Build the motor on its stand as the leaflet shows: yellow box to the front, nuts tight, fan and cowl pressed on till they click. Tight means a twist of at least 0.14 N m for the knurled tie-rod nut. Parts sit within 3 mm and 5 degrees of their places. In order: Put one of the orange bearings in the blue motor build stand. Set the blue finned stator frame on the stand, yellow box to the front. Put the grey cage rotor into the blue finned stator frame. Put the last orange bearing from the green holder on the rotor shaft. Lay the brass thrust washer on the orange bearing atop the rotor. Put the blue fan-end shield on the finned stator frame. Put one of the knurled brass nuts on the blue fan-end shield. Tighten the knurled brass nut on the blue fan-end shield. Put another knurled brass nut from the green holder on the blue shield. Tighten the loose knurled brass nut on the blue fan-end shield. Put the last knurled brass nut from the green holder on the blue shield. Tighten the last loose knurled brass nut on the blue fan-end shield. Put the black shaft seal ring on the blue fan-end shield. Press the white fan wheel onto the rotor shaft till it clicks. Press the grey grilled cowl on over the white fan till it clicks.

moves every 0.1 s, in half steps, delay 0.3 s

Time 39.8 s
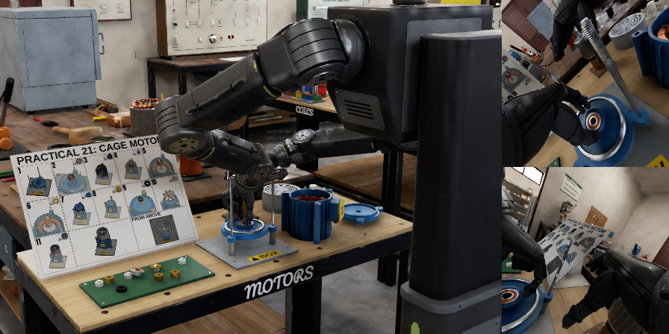C516 R494635665451583473413454518081t513490603i518589604m503590605r490590602l476588586e598590641 L494648638503600503549501413043t512489605i520434605m505433605r492466554l482466548e464571561

hold
hold
R515458505 L501476498
R531422511e553470541 L501454498e485474499
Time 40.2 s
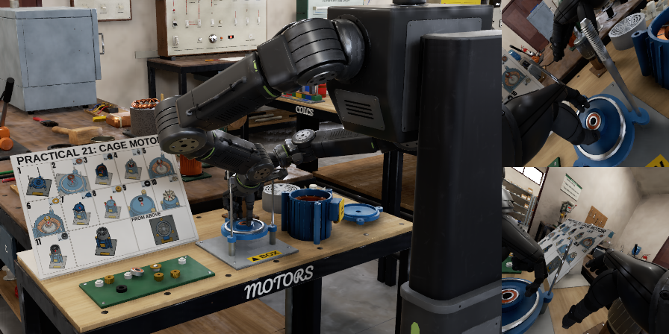C516 R494635665451583473413454518081t513490603i518589604m503590605r490590602l476588586e598590641 L494648638503600503549501413040t513487605i520434605m505434605r492466555l482467550e464571561

R545400516502498501500e569458552 L502436500e482464500
R553410514502494501500 L502430500e480460501
R557436514506482501500 L502430500
R558460513512472497500 L500430498
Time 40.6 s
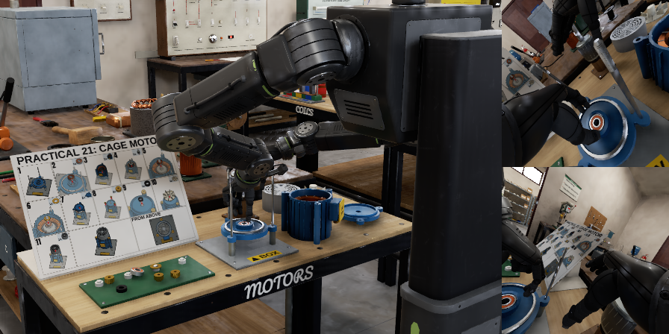C516 R498625667451583473413454518081t513490603i518589604m503590605r489590602l476588586e606586646 L493643638503600503549501413040t513487605i519434605m505434605r492466555l482467550e462568560

R560480513516462496500 L500430498
R562492512518460498500 L500430498
R566498511518458498500 L501432498
R566500511518458500500 L502432500e486462501
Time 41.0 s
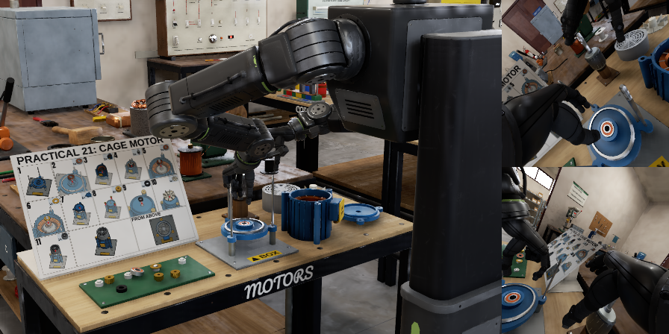C516 R507617670455585472411454504081t513490603i518589604m503590605r489590602l476588586e613582650 L494631638503600503549501413040t513487605i519434605m505434605r492466555l482467550e459562560

R566502511520458497500 L506434501
R567504513520458497500 L511438504
R566504511520458497500 L518446506500504500500
R566504511518458498500 L527454508502508501500
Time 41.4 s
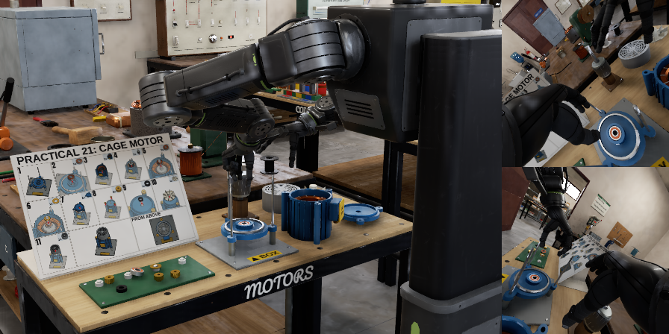C516 R518617672463589472413456477081t513490603i518589604m503590605r489590602l476588586e616580652 L494619638503600503549501413040t513487605i519434605m505434605r492466555l482467550e457556559

R566502511518458498500 L536460512505512503500
R566502511520460497500e505470521 L544468514505516503500
R566504511519460495500e507464523 L554476518505520503500
R566504511519460495500e508458525 L558482521505522505500
